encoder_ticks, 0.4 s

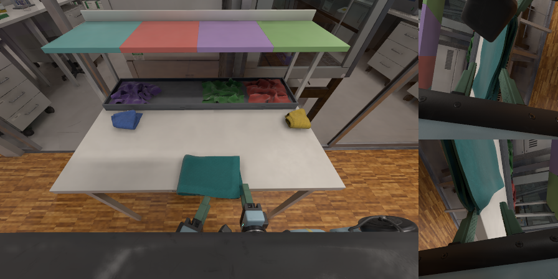R joints 56 36 -105 128 -52 -100 6, 354 -122 822, 97 0 -24, 24 1 97, 40. L joints 43 30 -98 127 -64 -76 -3, 308 9 841, 91 -38 -16, -18 0 -98, 40. Torso joints 434. Base. Head 0 52. Camera 175 0 1338, 62 0 -78, 0 -100 0
2687,2455,849,3501,1454,908,2122,40,2539,2393,938,3489,1323,1180,2015,40,434,0,0,2048,2047,2634

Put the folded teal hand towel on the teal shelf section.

2681,2460,870,3529,1454,906,2091,32,2539,2390,939,3489,1324,1180,2012,40,433,0,0,2048,2048,2633
